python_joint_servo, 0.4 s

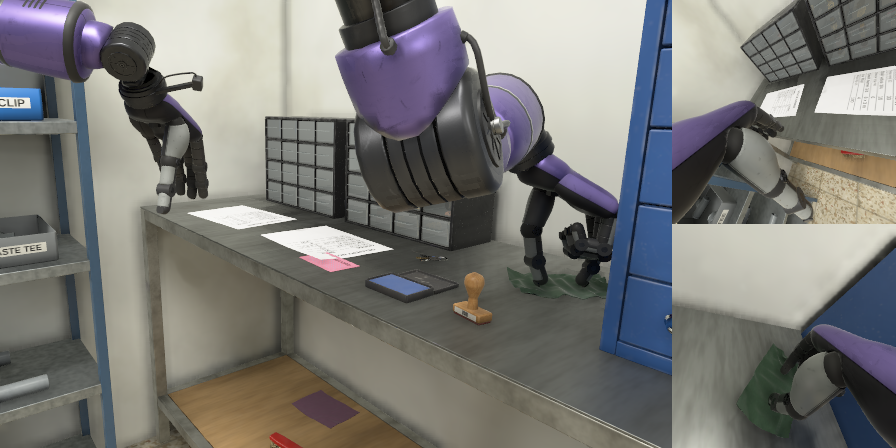R joints 10 20 16 83 -17 -82 65, 632 -829 906, 0 1 -100, 12 -99 -1, 30, tips 26 42 217, 26 122 219, 11 75 130, -17 70 116, -37 68 104. L joints 63 13 -92 87 25 -75 85, 764 -25 1009, 0 0 -100, -100 0 0, 168, tips 26 19 216, 37 -182 218, 7 -183 219, -22 -184 213, -49 -181 180. Torso joints 794. Camera -349 -502 1207, 97 11 -22, 11 -99 1
right.servo_j([0.173, 0.352, 0.281, 1.454, -0.291, -1.434, 1.142])
right.gripper.move(0.030)
right.move_thumb(0.026, 0.042, 0.217)
right.move_index(0.026, 0.122, 0.219)
right.move_middle(0.011, 0.075, 0.130)
right.move_ring(-0.017, 0.070, 0.116)
right.move_little(-0.037, 0.068, 0.104)
left.servo_j([1.092, 0.234, -1.603, 1.527, 0.442, -1.305, 1.483])
left.gripper.move(0.168)
left.move_thumb(0.026, 0.019, 0.216)
left.move_index(0.037, -0.182, 0.218)
left.move_middle(0.007, -0.183, 0.219)
left.move_ring(-0.022, -0.184, 0.213)
left.move_little(-0.049, -0.181, 0.180)
torso.move(0.794)

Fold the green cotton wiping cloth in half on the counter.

right.servo_j([0.175, 0.351, 0.281, 1.443, -0.287, -1.428, 1.142])
right.gripper.move(0.016)
right.move_thumb(0.027, 0.053, 0.216)
right.move_index(0.028, 0.111, 0.217)
right.move_middle(0.011, 0.075, 0.124)
right.move_ring(-0.017, 0.070, 0.111)
right.move_little(-0.036, 0.069, 0.099)
left.servo_j([1.092, 0.233, -1.602, 1.525, 0.442, -1.304, 1.482])
